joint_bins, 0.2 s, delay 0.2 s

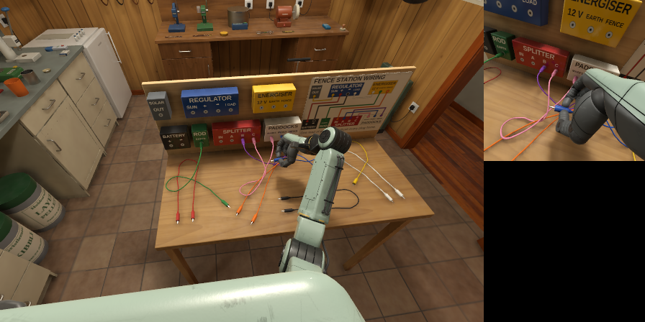R joints -61 35 88 34 -95 -8, 251 623 132, -39 1 -92, 2 100 0, 0, tips 22 41 129, 25 66 131, 8 54 78, -14 51 70. Torso joints 639. Base. Head 83 48. Camera 40 79 757, 8 66 -74, 99 -12 0

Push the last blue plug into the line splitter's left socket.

128 128 127 128 128 128 0 128 128 128 128 128 128 128 128 128 128 128 128 128 102 128 128 128 128
